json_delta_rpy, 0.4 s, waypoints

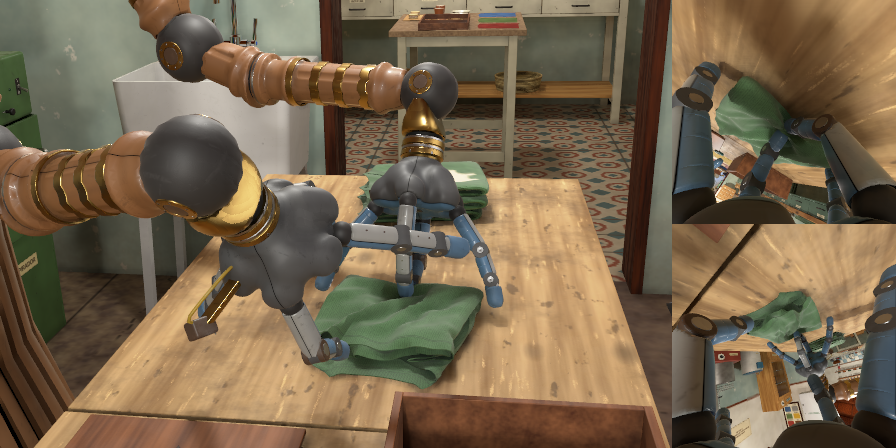R 562 -372 130, 35 66 -67, -9 73 67, 119, tips 0 -69 179, 145 0 159, 0 69 179, -146 0 157. L 651 -158 29, -14 -51 -85, 22 82 -53, 0, tips 0 14 178, 118 0 176, 0 -5 173, -118 0 176. Camera 611 -1205 500, -5 94 -34, 100 4 -3

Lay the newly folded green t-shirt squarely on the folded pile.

{"right": {"thumb": {"thumb_x": 0.0, "thumb_y": -0.3, "thumb_z": 0.0}, "index": {"index_x": 1.5, "index_y": 0.0, "index_z": -1.4}, "middle": {"middle_x": 0.0, "middle_y": 0.4, "middle_z": 0.0}, "ring": {"ring_x": -0.1, "ring_y": 0.0, "ring_z": 0.7}}, "left": {"position": {"x": 0.6, "y": -0.2, "z": 14.6}, "rotation": {"roll": 1.1, "pitch": -0.2, "yaw": 0.0}, "thumb": {"thumb_x": 0.0, "thumb_y": -23.6, "thumb_z": -15.6}, "index": {"index_x": -2.8, "index_y": 0.0, "index_z": 0.6}, "middle": {"middle_x": 0.0, "middle_y": 25.3, "middle_z": -18.9}, "ring": {"ring_x": 1.4, "ring_y": 0.0, "ring_z": 0.4}}}
